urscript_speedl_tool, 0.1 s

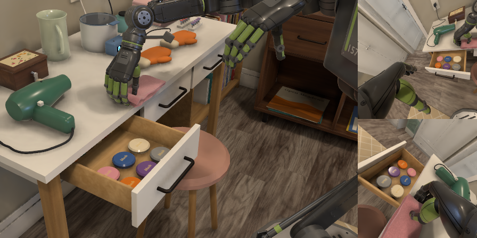R -111 571 971, 5 99 12, -43 13 -89, 33, tips 15 21 125, 21 70 126, 4 68 126, -12 68 121, -28 69 109. L 170 321 728, 0 100 0, 96 0 28, 96, tips 15 12 123, 21 -106 124, 4 -106 125, -13 -107 122, -28 -104 102. Camera 706, 3 55 83, 100 -5 0

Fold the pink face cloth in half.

speedl(in_tool([0.000, 0.000, 0.000, 0.13, -0.03, 0.00]), a=5) # right
rq_move(193) # right
set_thumb([-0.001, 0.012, 0.002]) # right
set_index([0.000, -0.024, 0.000]) # right
set_middle([0.000, -0.026, 0.000]) # right
set_ring([0.000, -0.017, 0.000]) # right
set_little([0.000, -0.017, 0.000]) # right
speedl(in_tool([0.000, 0.000, 0.000, 0.00, 0.00, 0.00]), a=5) # left
rq_move(0) # left
set_thumb([0.000, 0.000, 0.000]) # left
set_index([0.000, 0.000, 0.000]) # left
set_middle([0.000, 0.000, 0.000]) # left
set_ring([0.000, 0.000, 0.000]) # left
set_little([0.000, 0.000, 0.000]) # left
